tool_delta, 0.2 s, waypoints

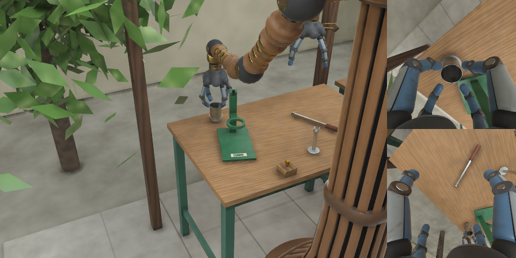R 520 756 1801, 0 100 0, -86 0 -52, 195, tips 0 -110 179, 109 0 179, 0 109 179, -109 0 179. L 72 960 1759, 0 100 0, 85 0 52, 72, tips 0 47 177, 45 0 177, 0 -45 177, -45 0 177. Base. Camera 1854, -2 54 84, 100 4 0

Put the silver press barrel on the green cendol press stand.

R500500500500500500500 L501500516500500500507t500503502i504500502m500495502r495500502
